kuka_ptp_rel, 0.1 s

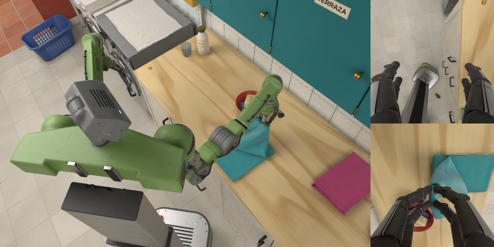R joints 37 15 61 36 119 149 -53, 489 -502 189, -1 1 -100, -70 71 2, 1, tips 18 -7 147, 18 10 148, -18 8 148, -18 -9 148. L joints 13 31 70 15 113 156 -132, 605 314 296, 0 0 -100, 60 -80 0, 126, tips 18 74 147, 18 -74 147, -18 -74 147, -18 74 147. Torso joints 820. Camera -333 -422 1395, 52 21 -83, 18 -97 -14

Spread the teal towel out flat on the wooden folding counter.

R: PTP_REL {A1 0.36, A2 7.11, A3 -6.76, A4 -3.10, A5 4.19, A6 -5.56, A7 3.83}
R: GRIP(0.0)
L: PTP_REL {A1 0.01, A2 -0.41, A3 -0.38, A4 0.82, A5 -0.06, A6 0.07, A7 -0.07}
SET_torso({t1 2.7})
